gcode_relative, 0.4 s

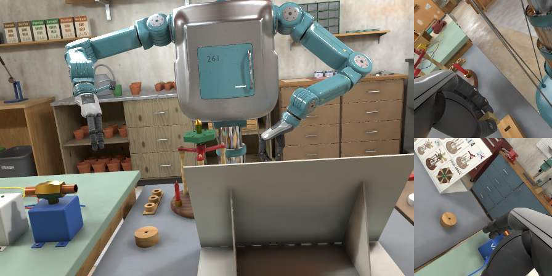R 458 -379 243, 0 1 -100, 93 37 0, 96, tips 15 -12 123, 21 106 124, 4 106 125. L 268 141 92, 1 0 -100, 0 100 0, 8, tips 15 -36 124, 21 -59 125, 4 -59 125. Base. Camera 1400 2 469, -97 -7 -25, -5 100 -8

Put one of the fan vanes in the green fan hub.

T2 G91 G1 X2.3 Y-3.6 Z4.0 A0.0 B0.0 C1.5 S0.0
